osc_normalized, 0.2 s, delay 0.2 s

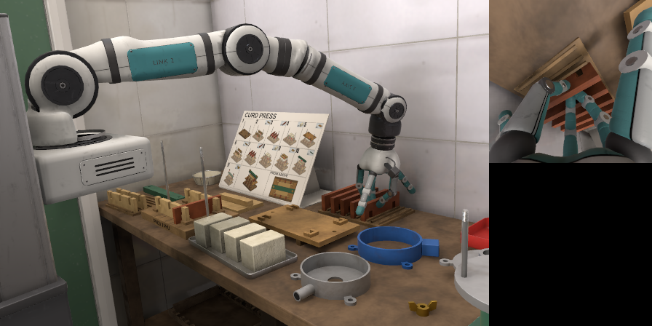R 746 -214 52, 1 17 -98, 9 98 17, 11, tips 0 -15 147, 113 -37 129, 8 11 147, -8 11 147, -113 -36 129. Base. Camera -243 -822 423, 65 73 -21, 73 -68 -9

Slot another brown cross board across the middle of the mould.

[0.002, -0.001, 0.049, 0.000, 0.000, 0.000, 1.00, 0.000, 0.017, -0.014, -0.019, 0.007, 0.013, -0.010, -0.014, -0.011, 0.007, -0.014, -0.011, 0.022, 0.007, 0.019, 0.000, 0.000, 0.000]
